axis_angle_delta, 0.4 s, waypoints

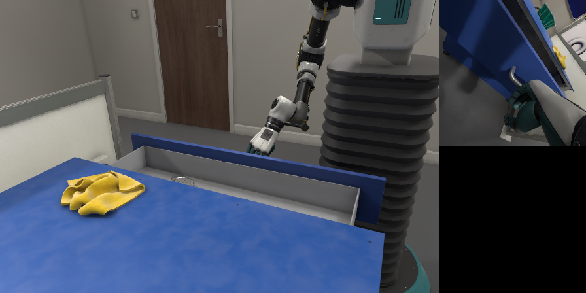R 177 -343 39, -1 -24 -97, 100 -8 1, 24, tips 15 27 124, 21 67 125, 4 64 125, -12 67 122, -27 69 109. Camera 1156 29 578, -80 -44 -40, -47 88 -4

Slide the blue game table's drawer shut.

position: 8.5 -0.1 -0.1; rotation: 0.57 -0.16 0.80 3.7; gripper: 2.5; thumb: -0.1 -0.1 0.0; index: 0.0 0.0 0.0; middle: 0.0 0.5 0.1; little: 0.0 0.0 0.0
